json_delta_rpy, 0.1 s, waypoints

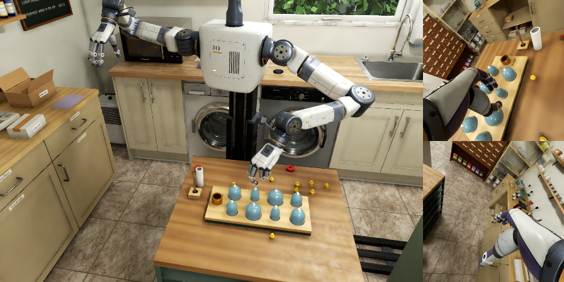R 379 -420 433, 0 0 -100, 100 0 0, 96, tips 15 -12 123, 21 106 124, 4 106 125, -13 107 122, -28 104 102. L 471 269 107, 0 0 -100, -89 46 0, 34, tips 15 -22 124, 24 -71 125, 7 -71 125, -10 -40 66, -21 -39 59. Base. Camera 1286 469 818, -75 -36 -55, -42 91 -2

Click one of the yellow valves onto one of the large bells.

{"right": {"position": {"x": -0.3, "y": 0.2, "z": 0.1}, "thumb": {"thumb_x": 0.0, "thumb_y": 0.1, "thumb_z": 0.0}}, "left": {"position": {"x": -60.4, "y": 12.3, "z": -23.5}, "rotation": {"roll": 0.1, "pitch": 0.0, "yaw": -9.7}, "grip": 0.28, "thumb": {"thumb_x": 0.0, "thumb_y": -2.0, "thumb_z": 0.0}, "index": {"index_x": 0.0, "index_y": 4.4, "index_z": 0.0}, "middle": {"middle_x": 0.0, "middle_y": 2.6, "middle_z": 0.0}, "ring": {"ring_x": 0.0, "ring_y": 0.0, "ring_z": -0.5}, "little": {"little_x": 0.2, "little_y": 0.0, "little_z": 0.0}}, "base": {"forward": 0.0, "left": 0.1, "turn_left": 0.0}}
